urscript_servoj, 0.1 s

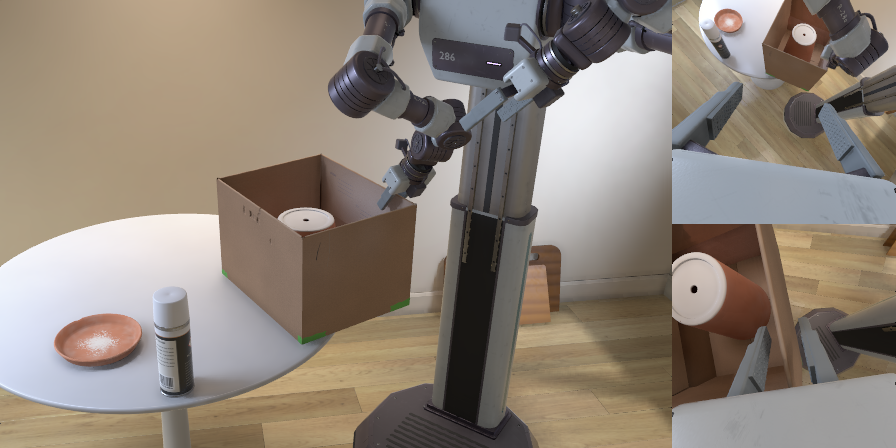R joints 71 -14 -137 124 -77 -5 162, 154 -158 228, -19 -54 -82, -94 34 0, 36. L joints 81 62 -56 122 -75 33 -119, 406 163 561, -7 -69 -72, -98 16 -6, 104. Torso joints 941. Camera 1520 605 905, -75 -50 -42, -56 83 3
servoj([1.2386, -0.2451, -2.3872, 2.1625, -1.3431, -0.0944, 2.8249]) # right
rq_move(166) # right
servoj([1.4127, 1.0866, -0.9820, 2.1301, -1.3005, 0.5842, -2.0772]) # left
rq_move(0) # left
set_torso([0.941])

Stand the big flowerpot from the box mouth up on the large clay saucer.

servoj([1.2480, -0.2465, -2.3779, 2.1774, -1.3458, -0.0854, 2.8358]) # right
rq_move(154) # right
